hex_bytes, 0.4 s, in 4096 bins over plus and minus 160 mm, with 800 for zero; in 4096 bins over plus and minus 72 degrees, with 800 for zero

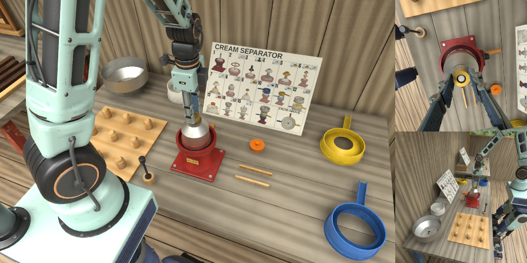R -53 577 613, 0 100 1, 32 0 95, 33. Base. Camera 815, -5 73 68, 100 7 0

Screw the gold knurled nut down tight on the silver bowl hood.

7F87F98037FC7FED13DA7800800800
